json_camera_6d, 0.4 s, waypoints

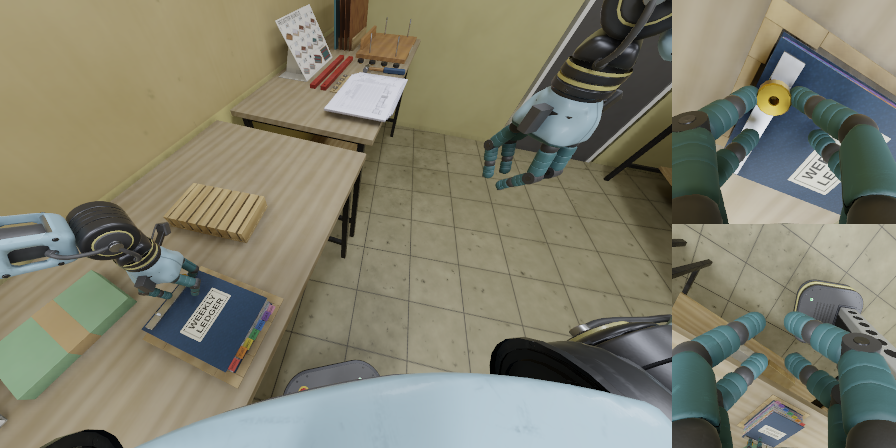R 290 -80 377, 0 60 80, 34 76 -56, 12, tips 18 -21 131, 19 8 131, -19 8 131, -19 -21 131. L -349 139 509, -4 59 81, 99 -10 12, 20, tips 19 11 133, 19 -25 134, -19 -28 131, -19 28 131. Base. Camera 571, 0 -59 -80
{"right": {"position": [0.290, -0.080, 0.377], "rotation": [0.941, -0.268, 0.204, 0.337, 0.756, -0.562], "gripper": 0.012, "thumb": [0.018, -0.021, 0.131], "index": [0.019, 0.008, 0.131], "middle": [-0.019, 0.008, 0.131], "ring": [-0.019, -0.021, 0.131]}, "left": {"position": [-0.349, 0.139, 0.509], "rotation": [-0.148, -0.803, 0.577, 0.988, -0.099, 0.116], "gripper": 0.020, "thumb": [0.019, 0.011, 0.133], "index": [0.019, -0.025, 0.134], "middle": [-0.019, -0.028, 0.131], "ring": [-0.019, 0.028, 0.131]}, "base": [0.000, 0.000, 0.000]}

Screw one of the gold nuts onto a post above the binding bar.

{"right": {"position": [0.290, -0.080, 0.377], "rotation": [0.941, -0.268, 0.205, 0.337, 0.756, -0.562], "gripper": 0.013, "thumb": [0.018, -0.021, 0.131], "index": [0.019, 0.008, 0.131], "middle": [-0.019, 0.008, 0.131], "ring": [-0.019, -0.021, 0.131]}, "left": {"position": [-0.355, 0.142, 0.507], "rotation": [0.207, -0.794, 0.572, 0.978, 0.187, -0.094], "gripper": 0.005, "thumb": [0.018, 0.001, 0.129], "index": [0.019, -0.008, 0.129], "middle": [-0.019, -0.028, 0.131], "ring": [-0.019, 0.028, 0.131]}, "base": [0.000, 0.000, 0.000]}
